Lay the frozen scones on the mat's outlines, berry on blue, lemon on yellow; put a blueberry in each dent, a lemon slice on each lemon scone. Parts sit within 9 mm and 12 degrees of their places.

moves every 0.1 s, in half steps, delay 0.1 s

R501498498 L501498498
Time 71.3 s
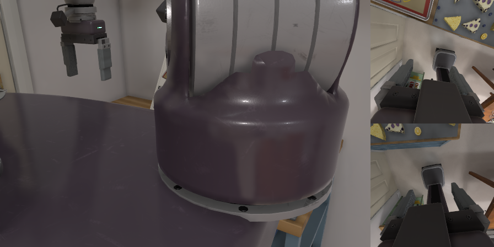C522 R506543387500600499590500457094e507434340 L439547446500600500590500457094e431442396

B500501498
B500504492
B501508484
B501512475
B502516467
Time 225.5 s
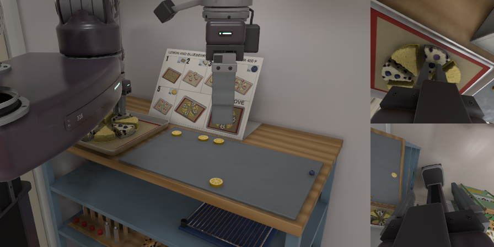C522 R512543367499600500489499401094e468435349 L433608553500600501595500467020e438499505

L578476449500510500500
L599484436500512500500
L608490432501512498508
L611492429501512498500
L612492427501514498500
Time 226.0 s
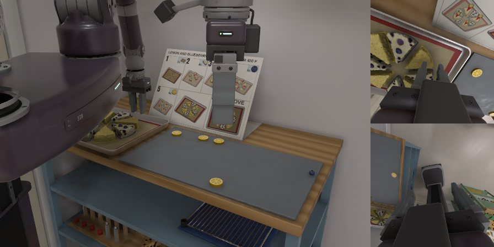C522 R512543366499600499489499401094e468435349 L459604536500600503591501458028e455487499

L610492428501514498500
Re502500501 L608494427501512498500e574486460
L609494426499512497500
L610494428499514497500
L608496427501514498500
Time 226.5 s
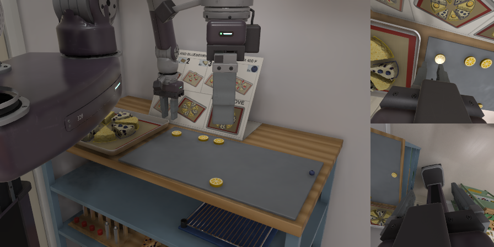C522 R512543366499600500489499401094e468435349 L490602517501600504585501447028e476482489

L607498425502512496500
L607498425500512496500
L608498423499514497500
L608500423501514498500
L607500425502512496500
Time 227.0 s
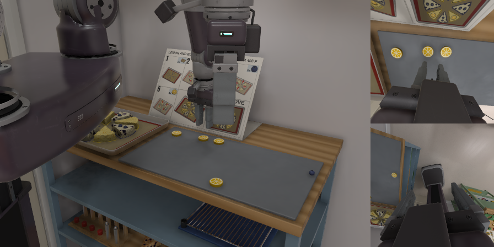C522 R512543366499600500489499401094e468435349 L519602496502600506577502437028e496482474

L606502422500512496500
L604502421500514496500
L604502421500514496500
L604504421499514497500
L604504421499514497500
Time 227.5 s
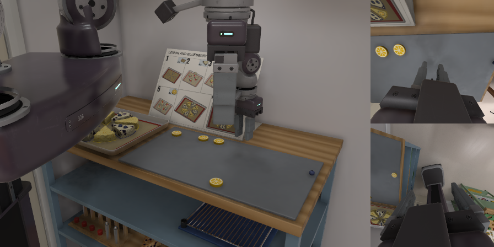C522 R512543366499600500489499401094e468435349 L548603475505600506569501428028e511488457

L605504419502514496500
L605506419502512496500
L602506420500512496500
L592504429500512496500
L580504439500512496500
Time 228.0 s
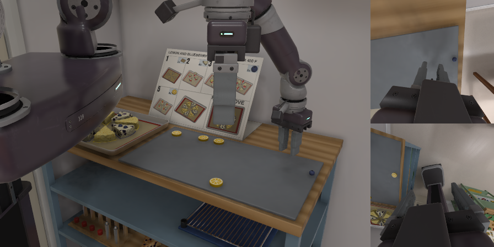C522 R512543366499600500489499401094e467434349 L576605454507600507560501420028e521502442

L557504454499508497500
L534502470499504497500
L516498485
L504498495501502498500
hold
